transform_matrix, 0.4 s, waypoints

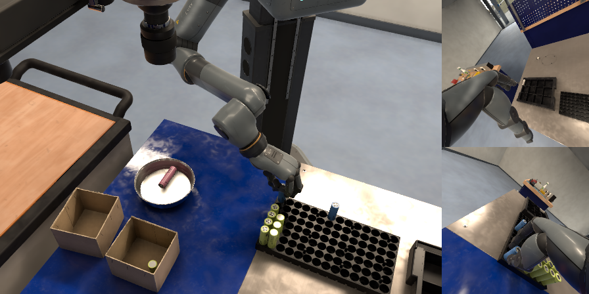R 459 -256 62, 10 10 -99, 70 70 14, 13, tips 17 28 124, 24 56 125, 6 59 125, -13 40 67. L 606 0 479, 0 0 -100, -100 0 0, 96, tips 17 13 122, 29 -106 123, 6 -107 125, -18 -107 121. Camera 993 -623 841, -65 25 -71, 35 94 1
right matrix: -0.703 0.705 0.098 0.459 0.712 0.696 0.099 -0.256 0.001 0.139 -0.990 0.062; gripper: 0.013; thumb: 0.017 0.028 0.124; index: 0.024 0.056 0.125; middle: 0.006 0.059 0.125; ring: -0.013 0.040 0.067
left matrix: 0.000 -1.000 0.000 0.606 -1.000 0.000 0.000 0.000 0.000 0.000 -1.000 0.479; gripper: 0.096; thumb: 0.017 0.013 0.122; index: 0.029 -0.106 0.123; middle: 0.006 -0.107 0.125; ring: -0.018 -0.107 0.121

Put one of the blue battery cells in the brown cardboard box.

right matrix: -0.702 0.705 0.098 0.458 0.712 0.695 0.099 -0.257 0.001 0.139 -0.990 0.067; gripper: 0.000; thumb: 0.019 0.048 0.118; index: 0.023 0.047 0.121; middle: 0.006 0.050 0.120; ring: -0.013 0.040 0.063
left matrix: 0.000 -1.000 0.000 0.606 -1.000 0.000 0.000 -0.001 0.000 0.000 -1.000 0.479
